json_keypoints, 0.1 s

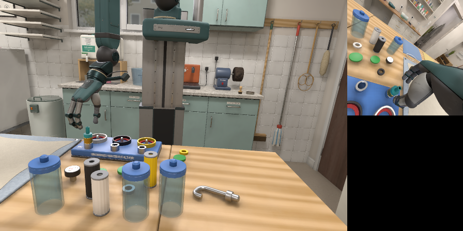R 482 -254 116, 0 0 -100, 84 -54 0, 48, tips 15 15 124, 21 78 125, 4 78 125. Base. Camera 1137 -35 325, -96 9 -26, 8 100 5
{"arm": {"points": [482.6, -254.1, 236.3, 453.8, -235.2, 116.4, 510.9, -272.1, 116.1], "thumb": [15.4, 15.1, 124.3], "index": [21.4, 78.0, 125.4], "middle": [4.1, 78.1, 125.1]}, "base": [0.0, 0.0, 0.000]}

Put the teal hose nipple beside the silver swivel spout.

{"arm": {"points": [482.8, -254.2, 215.3, 455.1, -236.0, 95.4, 510.5, -271.7, 95.3], "thumb": [15.4, 18.5, 124.3], "index": [21.4, 77.0, 125.4], "middle": [4.7, 77.7, 125.1]}, "base": [0.1, 0.0, 0.000]}
